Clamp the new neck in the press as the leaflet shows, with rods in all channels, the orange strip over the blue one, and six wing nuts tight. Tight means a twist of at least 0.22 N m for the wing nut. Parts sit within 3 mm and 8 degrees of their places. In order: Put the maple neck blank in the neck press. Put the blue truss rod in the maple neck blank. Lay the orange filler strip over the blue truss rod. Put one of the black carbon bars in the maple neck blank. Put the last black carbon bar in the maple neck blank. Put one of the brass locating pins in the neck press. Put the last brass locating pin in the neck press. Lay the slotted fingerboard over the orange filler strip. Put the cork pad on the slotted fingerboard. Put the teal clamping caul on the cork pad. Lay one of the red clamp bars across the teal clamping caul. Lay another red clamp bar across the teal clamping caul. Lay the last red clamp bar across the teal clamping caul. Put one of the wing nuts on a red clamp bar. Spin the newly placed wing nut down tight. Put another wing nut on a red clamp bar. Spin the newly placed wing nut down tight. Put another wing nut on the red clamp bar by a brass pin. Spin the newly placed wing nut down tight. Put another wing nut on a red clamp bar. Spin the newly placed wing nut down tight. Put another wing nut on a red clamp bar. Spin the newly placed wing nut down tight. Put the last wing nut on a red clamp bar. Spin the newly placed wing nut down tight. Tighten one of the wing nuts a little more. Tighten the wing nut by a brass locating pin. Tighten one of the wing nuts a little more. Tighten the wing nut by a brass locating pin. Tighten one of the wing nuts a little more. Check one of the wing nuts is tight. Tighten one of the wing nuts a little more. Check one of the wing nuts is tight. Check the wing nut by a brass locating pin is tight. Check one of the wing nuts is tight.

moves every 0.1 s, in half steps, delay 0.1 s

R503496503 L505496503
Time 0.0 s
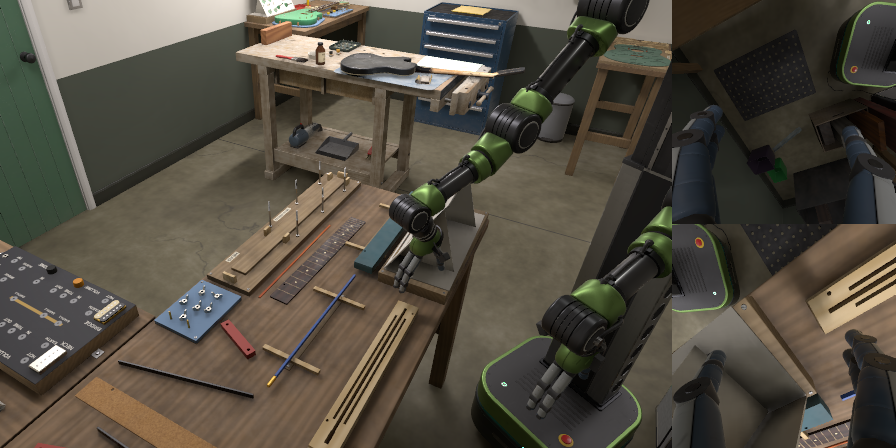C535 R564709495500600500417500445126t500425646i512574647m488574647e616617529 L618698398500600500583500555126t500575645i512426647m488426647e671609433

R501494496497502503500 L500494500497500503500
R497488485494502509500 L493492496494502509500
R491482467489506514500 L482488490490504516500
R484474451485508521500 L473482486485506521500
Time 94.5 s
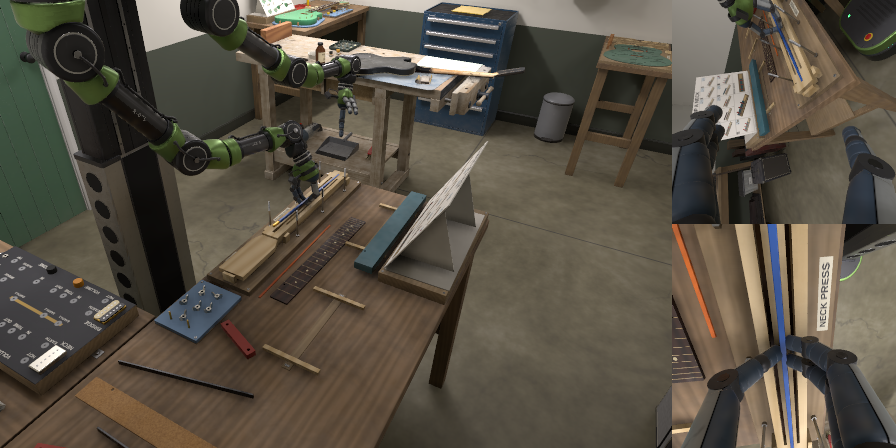C535 R481713594494600505412492546000t500491645i512508646m488508646e406644540 L517683687507552415473583549126t500575645i512426647m488426647e465625659

hold
hold
hold
R496498499
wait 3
R496498499t500509497i500492497m500491496
Rt500503499i500497499m500497499
Rt500499500i500501500m500501500
Rt500498500i500502500m500502500
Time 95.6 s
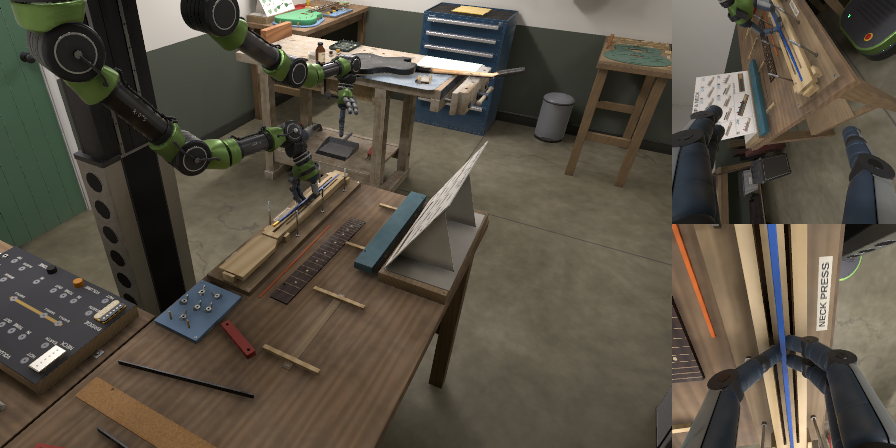C535 R481713594494600505412492546001t500490645i512508646m488508646e405644540 L517683687507552415473583549126t500575645i512426647m488426647e465625659

Rt500497500i500503500m500503500
Rt500496500i500503500m500503500
Ri500504500m500504500
hold
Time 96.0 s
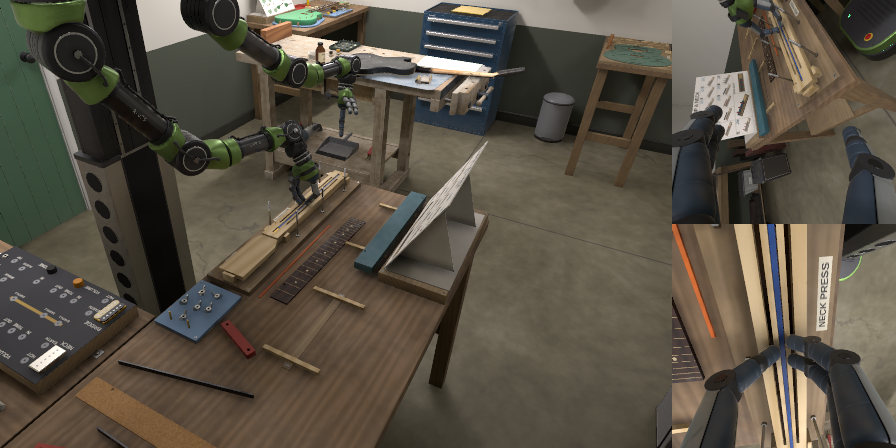C535 R481713594494600505412492546007t500487645i512511646m488511646e405644540 L517683687507552415473583549126t500575645i512426647m488426647e465625659

hold
Rt500499500
Rm500501500
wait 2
R498482500
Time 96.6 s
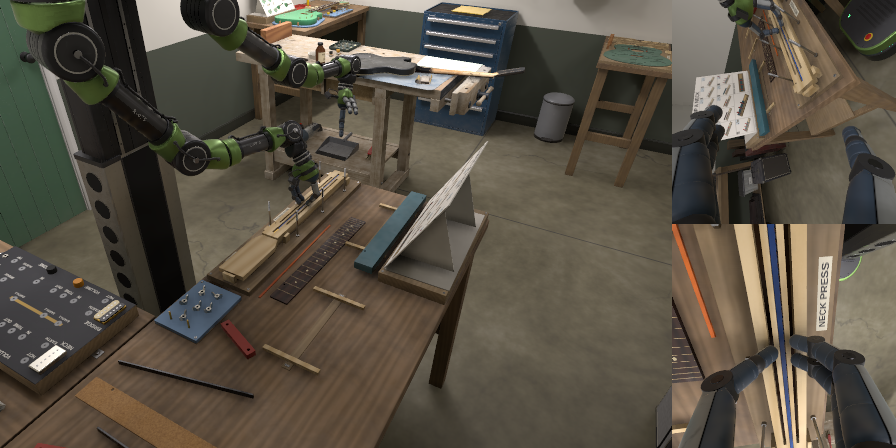C535 R481713594494600505412492546012t500485645i512514646m488514646e405644540 L517683687507552415473583549126t500575645i512426647m488426647e465625659

R497464497t500499500
R497442497
R494428492498500498500
R495418476494502492500
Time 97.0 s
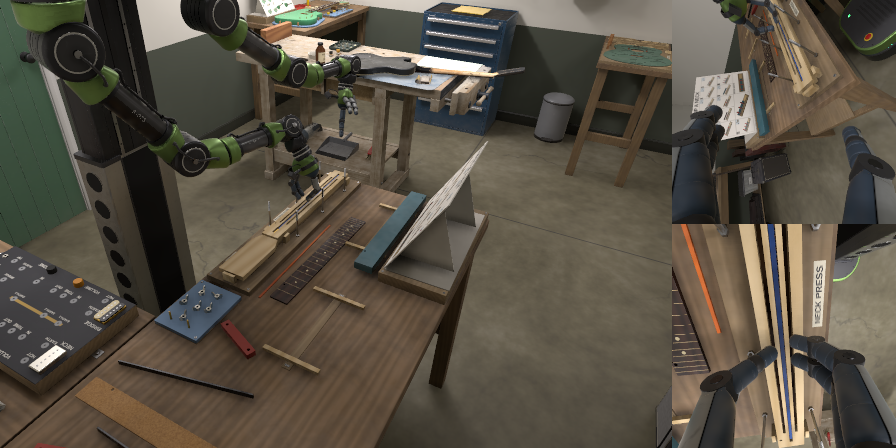C535 R481707593494600505412492546013t500484645i512514646m488515646e405645540 L517683687507552415473583549126t500575645i512426647m488426647e465625659

R494418455490502490500
R495438431492502490500
R496462409493502494500i500501500
R497480395
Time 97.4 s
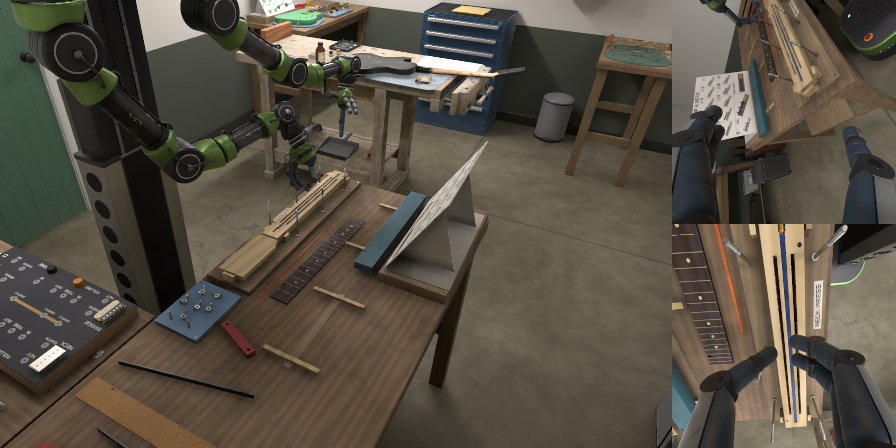C535 R481695586500600501412499547013t500484645i512514646m488515646e402648536 L517683687507552415473583549126t500575645i512426647m488426647e465625659

R499488389
R501494389
R501498389500500500500
R500502393
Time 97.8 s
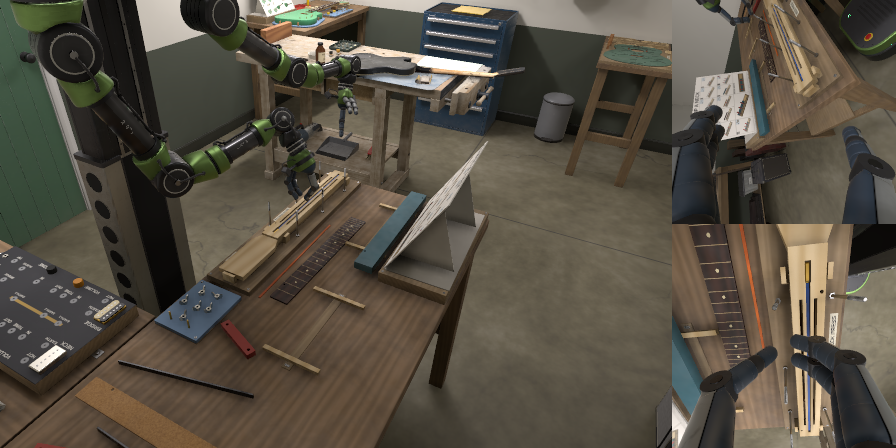C535 R481693567500600500412500548014t500484645i512515646m488515646e397653527 L517683687507552415473583549126t500575645i512426647m488426647e465625659

R497506395
R498512403
R498520411
R496522427
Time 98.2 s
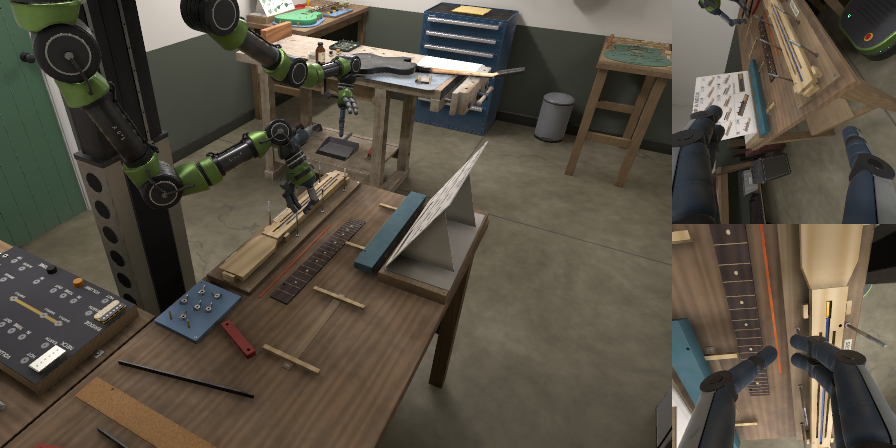C535 R481694550500600500412499547014t500484645i512515646m488515646e392656518 L517683687507552415473583549126t500575645i512426647m488426647e465625659

R494520443
R496512464
hold
hold
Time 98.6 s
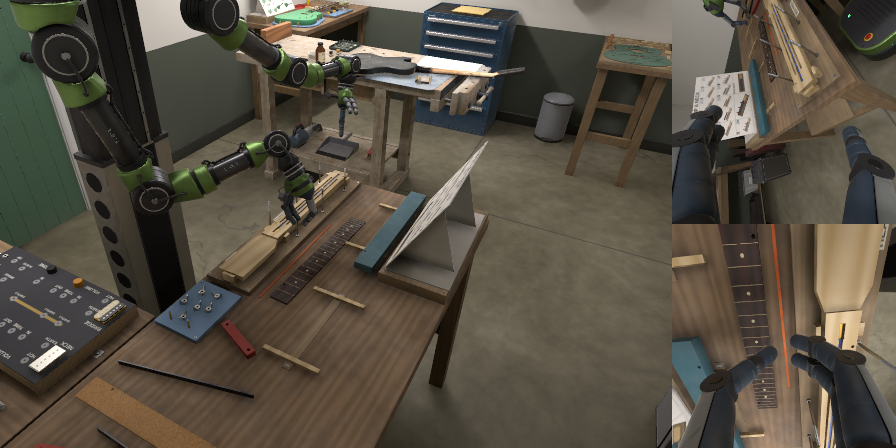C535 R481698541500600500412500547014t500484645i512515646m488515646e388658514 L517683687507552415473583549126t500575645i512426647m488426647e465625659

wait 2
Rt500497501i500503501m500503501
Rt500483505i500517505m500517505
Rt500465505i500537505m500538505
Rt500452501i500546501m500547501
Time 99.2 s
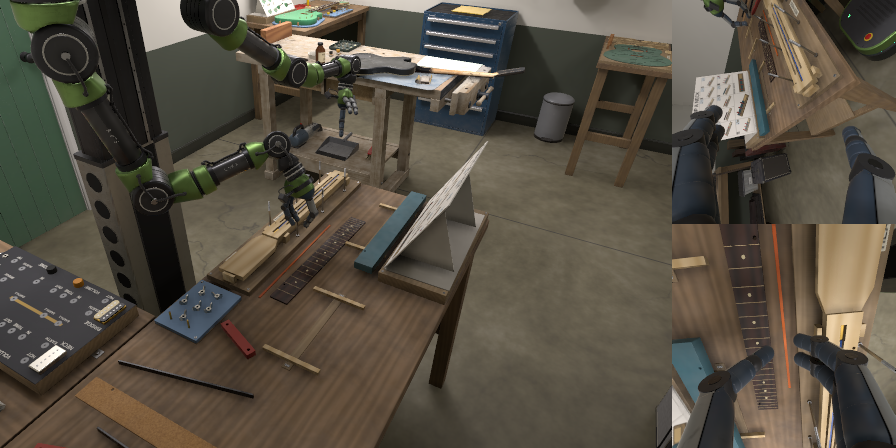C535 R481698541500600500412500547030t500476648i512523649m488523649e388658514 L517683687507552415473583549126t500575645i512426647m488426647e465625659

Rt500456496i500544496m500544496
Rt500471495m500529495
Ri500515496m500515496
hold
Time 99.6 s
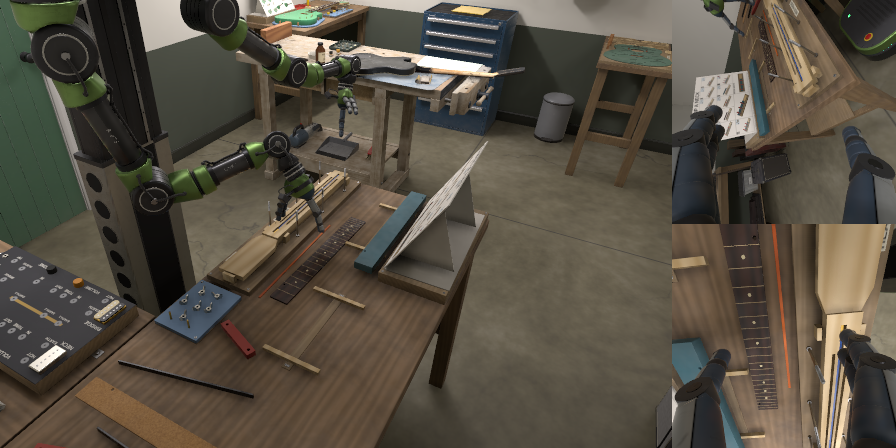C535 R481698541500600500412500547126t500428647i512571648m488571648e388658514 L517683687507552415473583549126t500575645i512426647m488426647e465625659

hold
Rt500508500i500492500m500492500
Rt500512500i500488500m500488500
hold
Rt500510499i500490499m500490499
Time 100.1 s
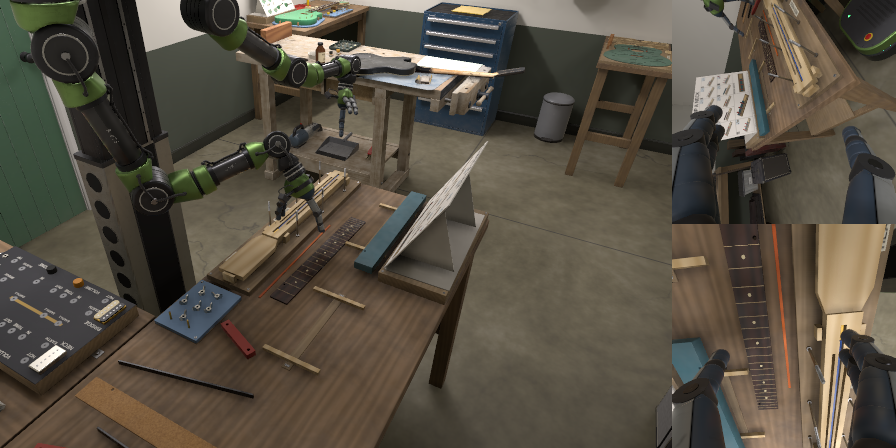C535 R481698541500600500412500547118t500432646i512566648m488567647e388658514 L517683687507552415473583549126t500575645i512426647m488426647e465625659

Rt500510499i500490499m500490499
Rt500511500i500489500m500489500
Rt500512500i500489500m500488500
Rt500512498i500488497m500488497
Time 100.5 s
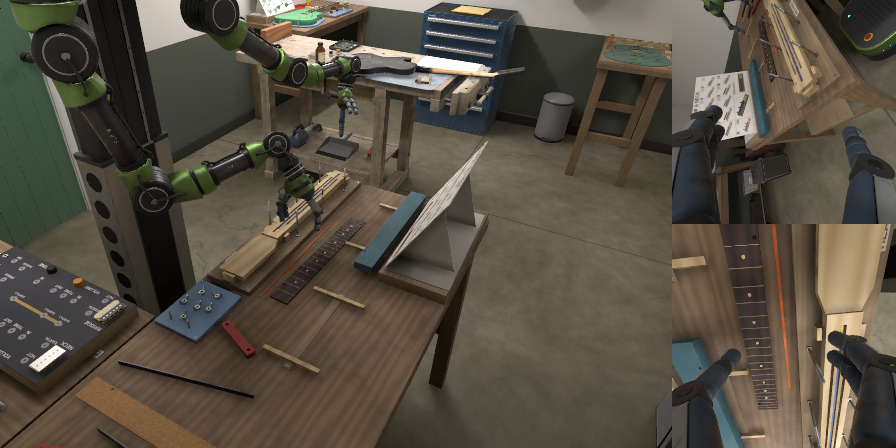C535 R481698541500600500412500547093t500444645i512554647m488554646e388658514 L517683687507552415473583549126t500575645i512426647m488426647e465625659

Rt500512494i500488494m500488494
Rt500512488i500487488m500487487
Rt500513486i500488487m500488487
Rt500511489i500489490m500489490
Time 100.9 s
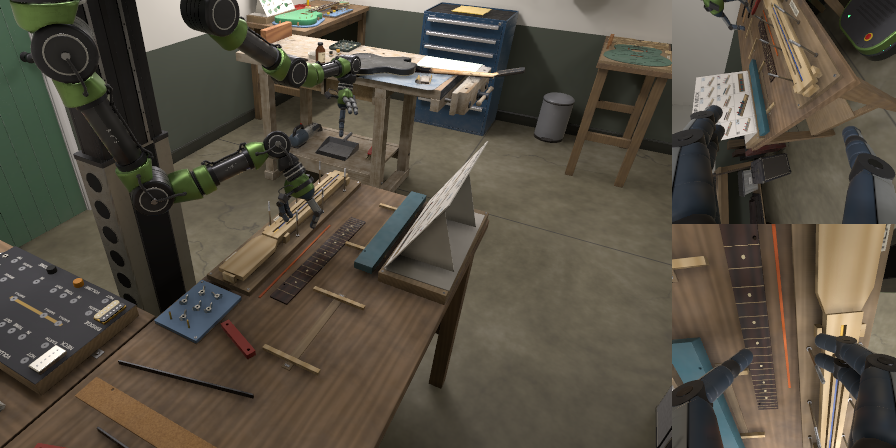C535 R481698541500600500412500547062t500459640i512539641m488538641e388658514 L517683687507552415473583549126t500575645i512426647m488426647e465625659

Rt500511494i500490494m500490495
Rt500510498i500491498m500491498
Rt500512499i500488499m500489499
Rt500503499i500498499m500498499
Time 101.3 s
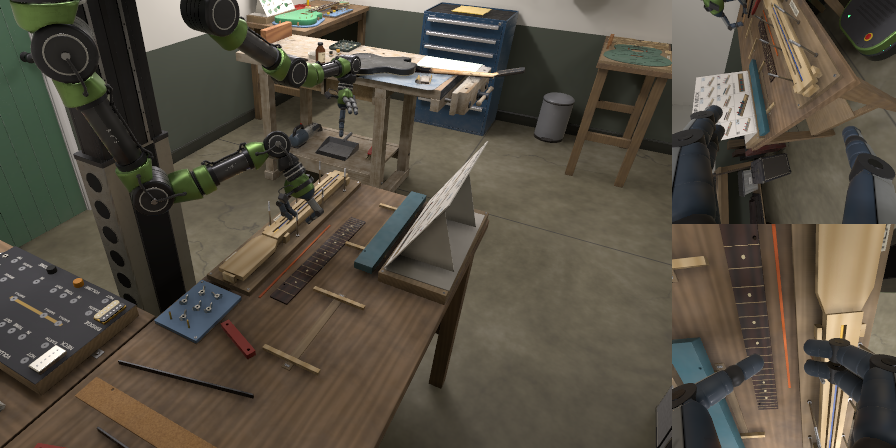C535 R481698541500600500412500547036t500473630i512526631m488526631e388658514 L517683687507552415473583549126t500575645i512426647m488426647e465625659

Rt500503500i500497500m500497500
Rt500502500i500499500m500499500
Rt500506498i500495499m500495499
Rt500501500i500499500m500499500
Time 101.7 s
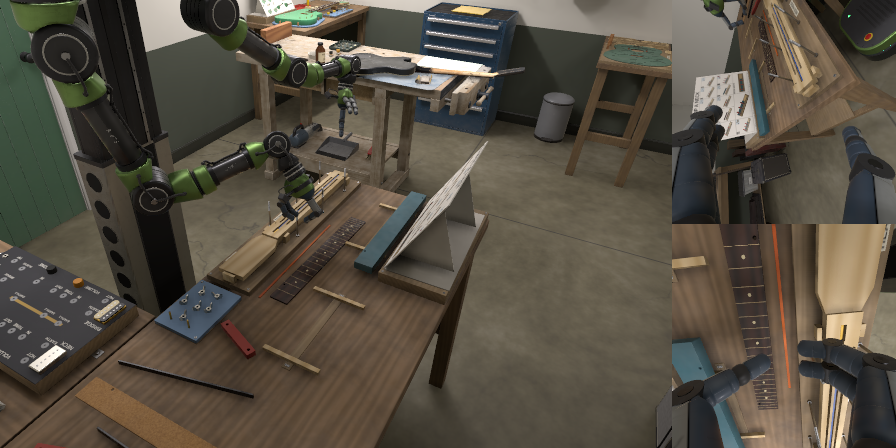C535 R481698541500600500412500547025t500479629i512521630m488521630e388658514 L517683687507552415473583549126t500575645i512426647m488426647e465625659

Rt500504498i500497499m500497499
Rt500500501i500499500m500498500
Rt500503499i500498499
Rt500506498i500495499m500495499
Rt500501500i500499500m500499500
Rt500498502i500500501m500501501
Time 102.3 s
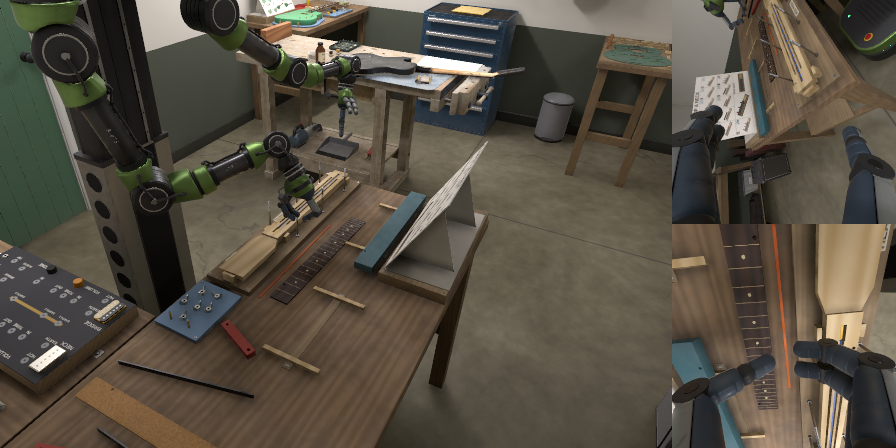C535 R481698541500600500412500547015t500484628i512517629m488516630e388658514 L517683687507552415473583549126t500575645i512426647m488426647e465625659

Rm500502501
hold
Rt500498501i500501501
Rt500492507i500507506m500506506
Rt500475516i500524516m500524516
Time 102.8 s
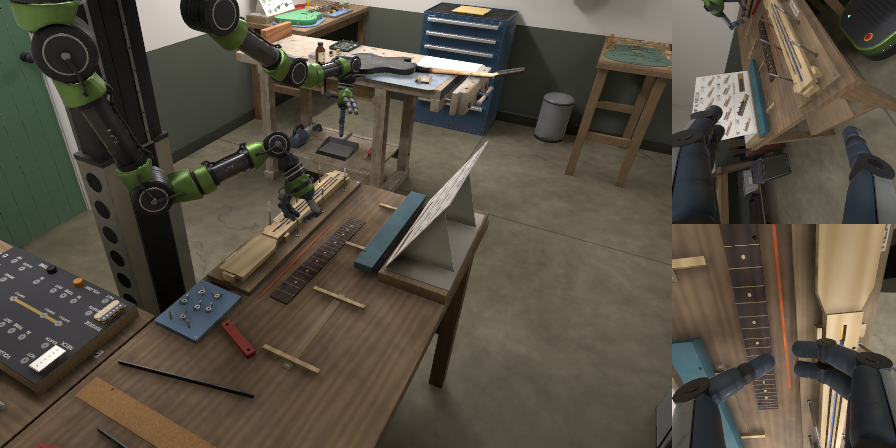C535 R481698541500600500412500547017t500482630i512516630m488517630e388658514 L517683687507552415473583549126t500575645i512426647m488426647e465625659

Rt500456517i500544517m500544517
Rt500454510i500550510m500550510
hold
hold
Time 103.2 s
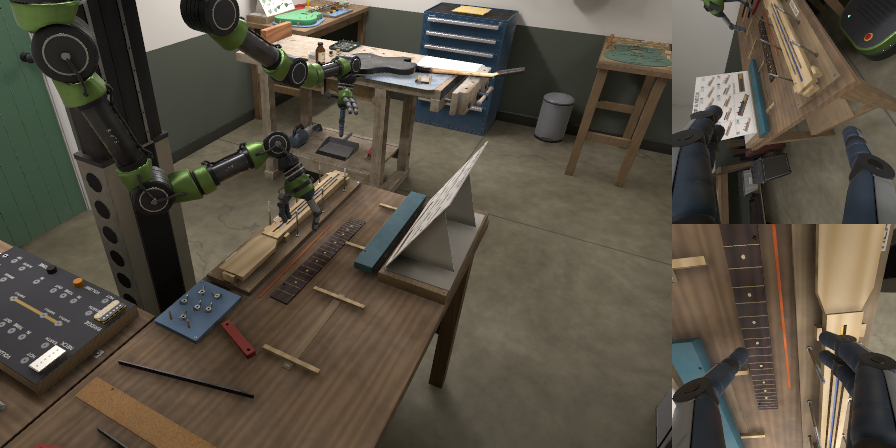C535 R481698541500600500412500547095t500443648i512555649m488555649e388658514 L517683687507552415473583549126t500575645i512426647m488426647e465625659

Rt500492498i500506498m500507498
hold
R497498497t500502499i500497500m500497500
R494498492i500495500m500495500
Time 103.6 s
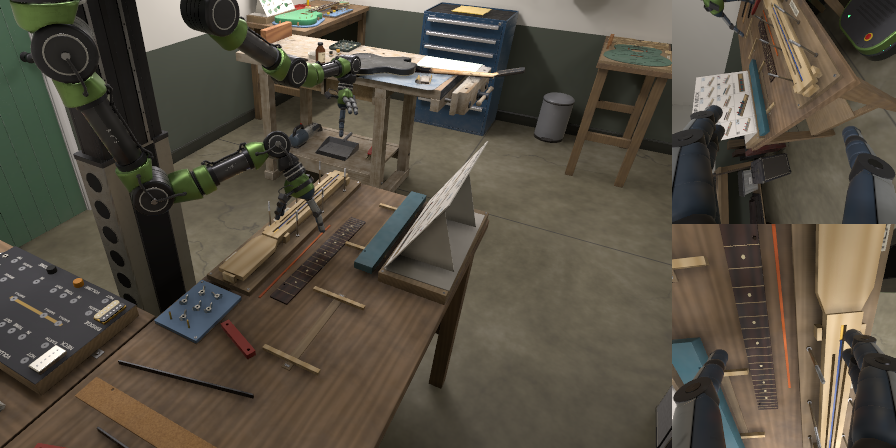C535 R481698541500600500412500547126t500426646i512573647m488573647e388658514 L517683687507552415473583549126t500575645i512426647m488426647e465625659

R491500488
R486502480502500502500t500504500i500496500m500496500
R482502473503500505500t500504500i500496500m500496500
R479504466503500505500t500504500i500496500m500496500
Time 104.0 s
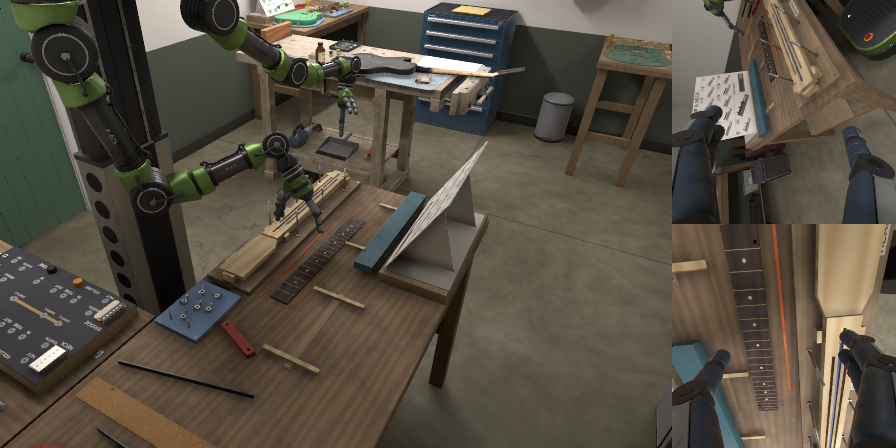C535 R480698539499600500412499547120t500431646i512568647m488568647e387659513 L517683687507552415473583549126t500575645i512426647m488426647e465625659

R480506463503500505500t500504500i500496500m500496500
R478510460503500505500t500504500i500496500m500496500
R478512460503500505500t500504500i500496500m500496500
R478512460503500505500t500504500i500496500m500496500
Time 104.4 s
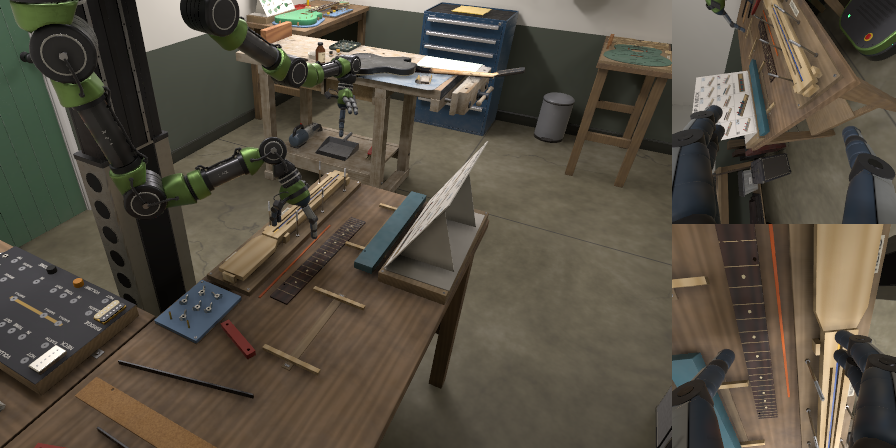C535 R477699534496600502412496547109t500436646i512562647m488563647e384659510 L517683687507552415473583549126t500575645i512426647m488426647e465625659

R480514463503500507500t500504500i500496500m500496500
R480516463503500507500t500504500i500496500m500496500
R479518465503500507500t500504500i500496500m500496500
R479520465503500505500t500504500i500496500m500496500
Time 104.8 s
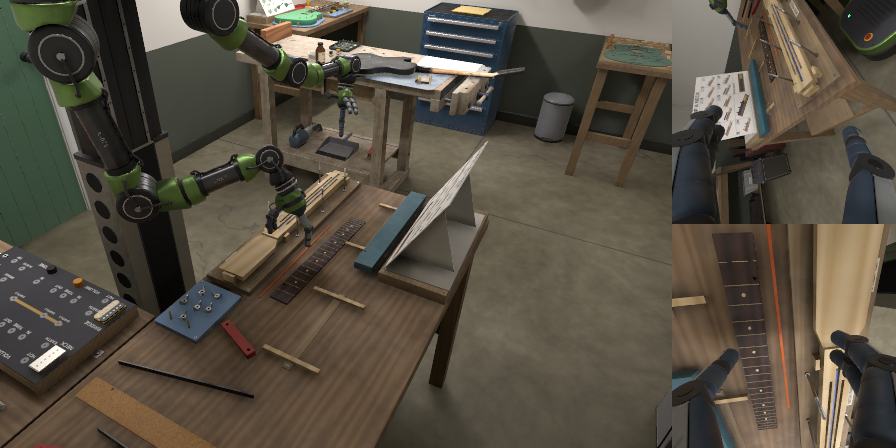C535 R474702527493600504412492547100t500441646i512558647m488558647e381660508 L517683687507552415473583549126t500575645i512426647m488426647e465625659

R479524466503500505500t500504500i500496500m500496500
R481526467503500505500t500504500i500496500m500496500
R480528469503500505500t500504500i500496500m500496500
R484532472t500504500i500496500m500496500
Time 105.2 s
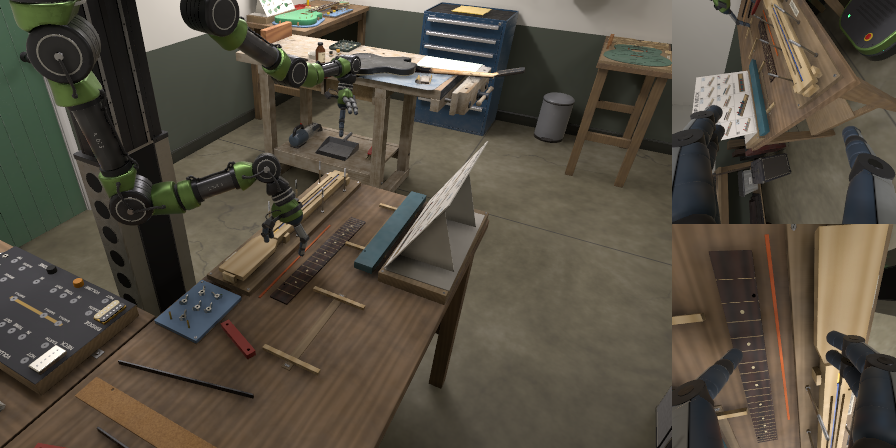C535 R471706522490599506413488547091t500445646i512554647m488554647e378661506 L517683687507552415473583549126t500575645i512426647m488426647e465624659

R485534476t500504500i500496500m500496500
R488536479t500504500i500496500m500496500
R490538481t500504500i500496500m500496500
R491538486t500504500i500496500m500496500
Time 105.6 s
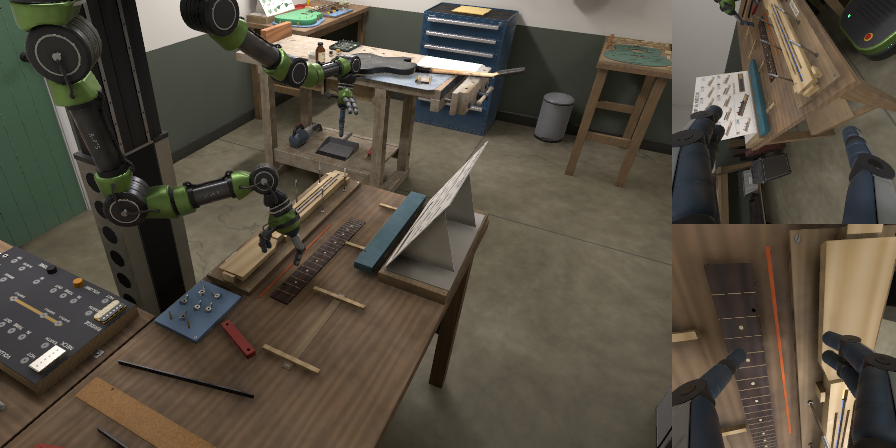C535 R469711518488599507413486547082t500450646i512549647m488549647e375661505 L517683687507552415473583549126t500575645i512426647m488426647e465624659

R491536488t500504500i500496500m500496500
R494530492t500504500i500496500m500495500
R495524495t500504500i500496500
R497514497t500504500i500495500m500495500
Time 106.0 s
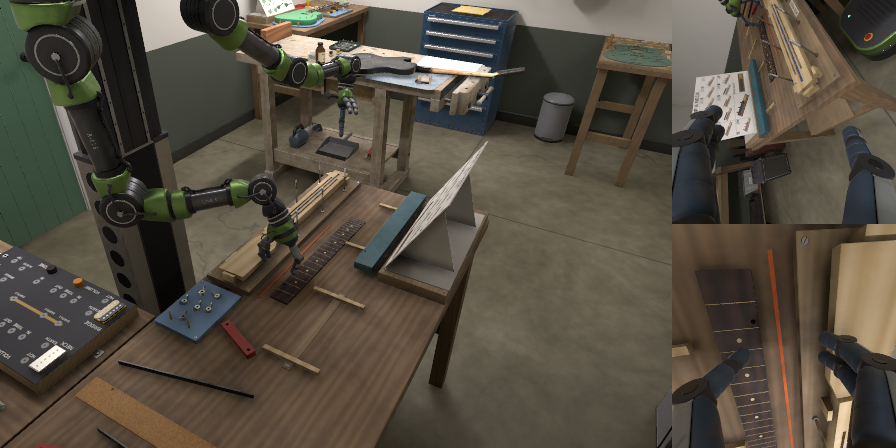C535 R468717516488599507413486547074t500454646i512545647m488545647e374661505 L517683687507552415473583549126t500575645i512426647m488426647e465624659

R497506497t500505500i500495500m500495500
Rt500505500i500495500m500495500
Rt500505500i500495500m500495500
Rt500505500i500495500m500495500
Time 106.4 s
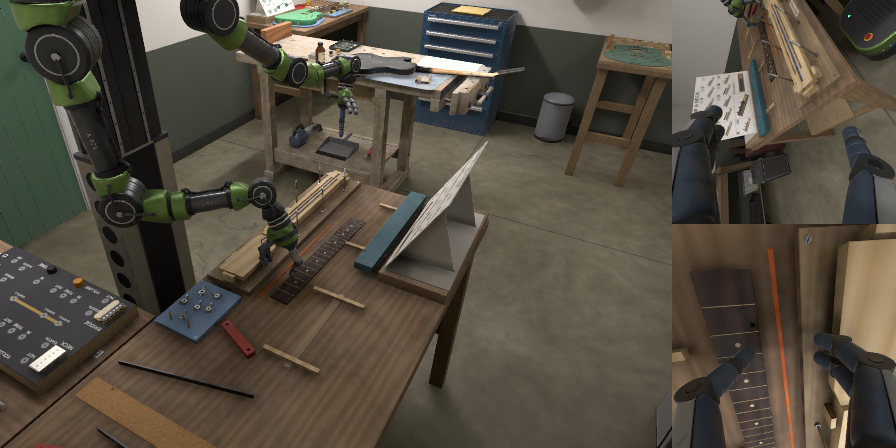C535 R468719515488599507413486547063t500459646i512540647m488540647e373661505 L517683687507552415473583549126t500575645i512426647m488426647e465624659

Rt500505500i500495500m500495500
Rt500505500i500495500m500495500
Rt500505500i500495500m500495500
Rt500506500i500494500m500495500
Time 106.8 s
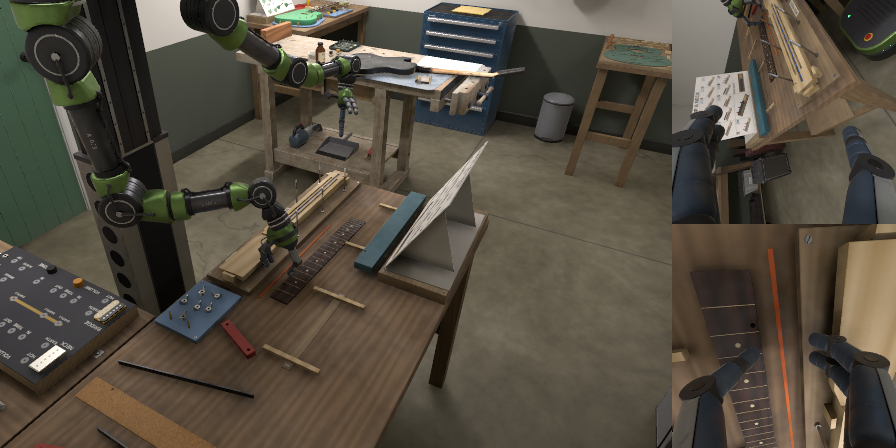C535 R468719515488599507413486547052t500465646i512534647m488534647e373661505 L517683687507552415473583549126t500575645i512426647m488426647e465624659

Rt500506500i500494500m500495500
Rt500506500i500494500m500494500
Rt500506500i500494500m500494500
Rt500506500i500494500m500494500
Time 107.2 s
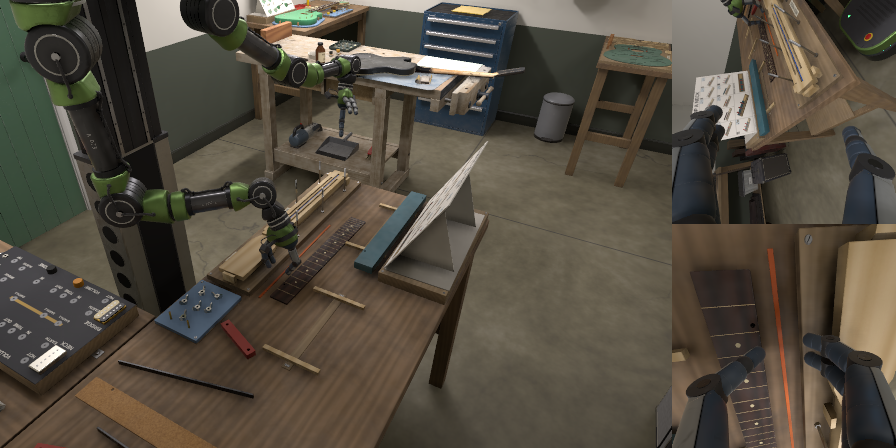C535 R468719515488599507413486547040t500472646i512528647m488529647e373661505 L517683687507552415473583549126t500575645i512426647m488426647e465624659

Rt500506500i500494500m500494500
Rt500506500i500494500m500494500
Rt500506500i500494500m500494500
Rt500506500i500494500m500494500
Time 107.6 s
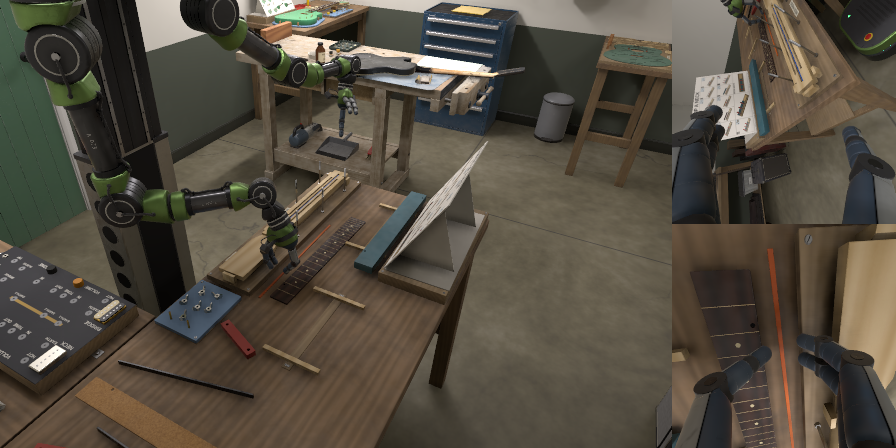C535 R468719515488599507413486547026t500479646i512521647m488522647e373661505 L517683687507552415473583549126t500575645i512426647m488426647e465624659

Rt500506500i500494500m500494500
Rt500506500i500494500m500494500
Rt500506500i500494500m500494500
Rt500506500i500494500m500494500
